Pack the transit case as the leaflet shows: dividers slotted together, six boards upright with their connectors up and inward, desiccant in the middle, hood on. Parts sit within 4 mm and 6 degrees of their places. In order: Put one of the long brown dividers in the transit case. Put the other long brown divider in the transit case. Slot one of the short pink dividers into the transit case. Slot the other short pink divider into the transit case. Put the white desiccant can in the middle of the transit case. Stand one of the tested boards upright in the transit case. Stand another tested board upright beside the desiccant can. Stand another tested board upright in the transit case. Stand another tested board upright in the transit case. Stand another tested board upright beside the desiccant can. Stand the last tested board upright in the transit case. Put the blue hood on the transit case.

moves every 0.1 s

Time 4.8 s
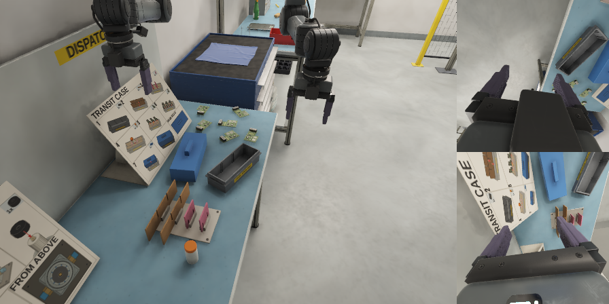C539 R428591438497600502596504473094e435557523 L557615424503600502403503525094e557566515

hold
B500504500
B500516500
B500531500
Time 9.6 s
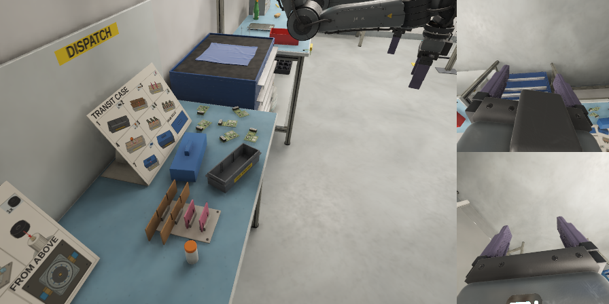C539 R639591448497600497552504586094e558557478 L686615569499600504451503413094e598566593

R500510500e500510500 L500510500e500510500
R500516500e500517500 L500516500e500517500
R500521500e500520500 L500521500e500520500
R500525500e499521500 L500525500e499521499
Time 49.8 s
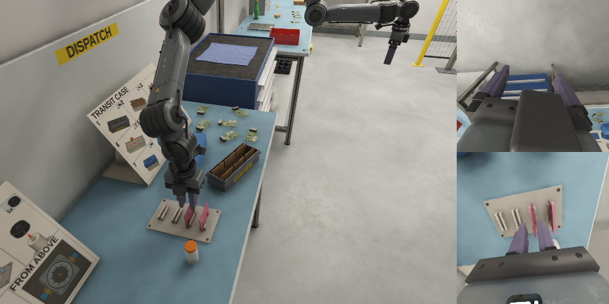C539 R469655383497600503596504473024e470549443 L686627569499600504451503413094e598578593

R500512500
R500512501
R501509500
R500505500
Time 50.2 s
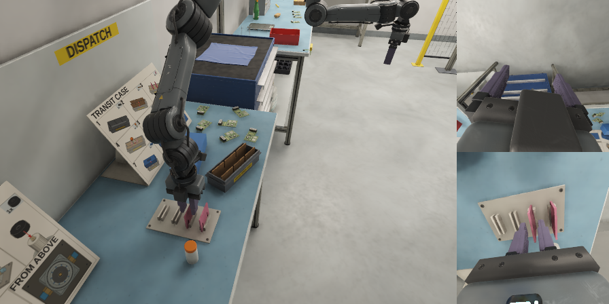C539 R469660383497600503596504473024e474550441 L686627569499600504451503413094e598578593

R500502500
hold
hold
hold
R500500500500499500476
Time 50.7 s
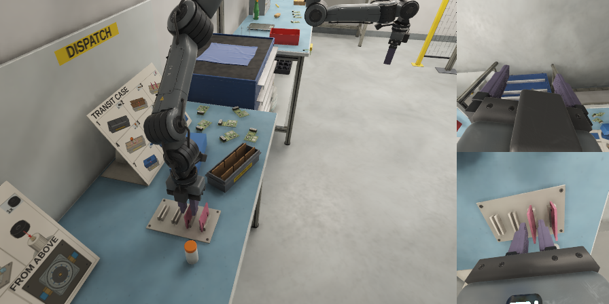C539 R469660383496600503596504473024e475551441 L686627569499600504451503413094e598578593

hold
hold
hold
hold
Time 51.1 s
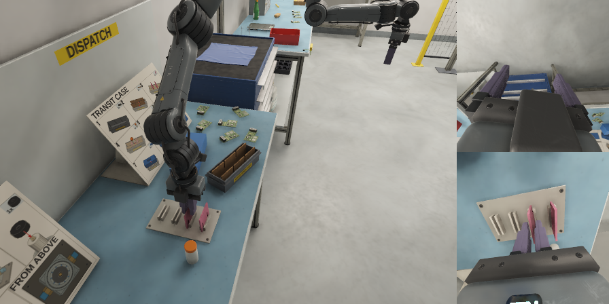C539 R469660383496600503596504474007e475551441 L686627569499600504451503413094e598578593

hold
hold
hold
R499497500
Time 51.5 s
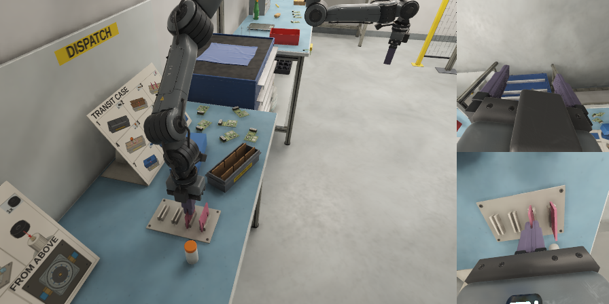C539 R469660383496600502596504474003e475551441 L686627569499600504451503413094e598578593

R499493500
R500487500
R500479500
R500467500
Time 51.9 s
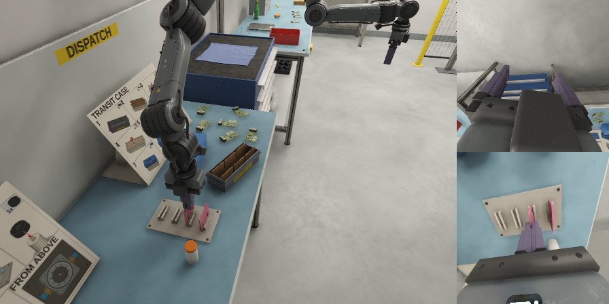C539 R469653383496600502596504474003e470549444 L686627569499600504451503413094e598578593

R501460502500499499500
R507473513500493500500
R515492525500487500500
R519501531501484499500
